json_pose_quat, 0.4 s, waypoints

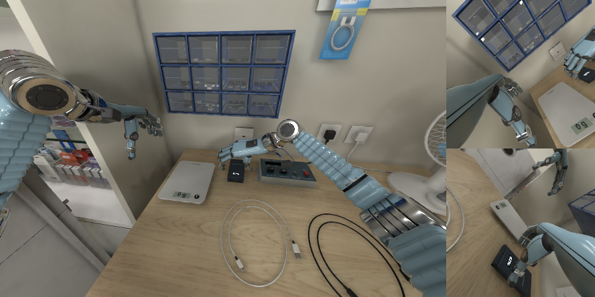R 631 30 54, 25 0 -97, 0 100 0, 90, tips 16 36 127, 25 142 128, 6 142 128, -11 143 122, -27 145 106. L 513 299 214, 0 0 -100, -100 0 0, 108, tips 16 -23 126, 25 -155 127, 6 -155 127, -11 -156 122, -28 -156 103. Camera 164 14 433, 84 13 -53, 15 -99 0
{"right": {"position": [0.631, 0.030, 0.054], "rotation": [0.128, 0.001, 0.992, 0.000], "gripper": 0.090, "thumb": [0.016, 0.036, 0.127], "index": [0.025, 0.142, 0.128], "middle": [0.006, 0.142, 0.128], "ring": [-0.011, 0.143, 0.122], "little": [-0.027, 0.145, 0.106]}, "left": {"position": [0.513, 0.299, 0.214], "rotation": [0.000, 0.707, -0.707, 0.000], "gripper": 0.108, "thumb": [0.016, -0.023, 0.126], "index": [0.025, -0.155, 0.127], "middle": [0.006, -0.155, 0.127], "ring": [-0.011, -0.156, 0.122], "little": [-0.028, -0.156, 0.103]}}

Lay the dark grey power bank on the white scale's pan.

{"right": {"position": [0.670, 0.030, 0.018], "rotation": [0.114, -0.001, 0.993, 0.008], "gripper": 0.091, "thumb": [0.016, 0.035, 0.127], "middle": [0.006, 0.143, 0.127]}, "left": {"position": [0.514, 0.299, 0.214]}}
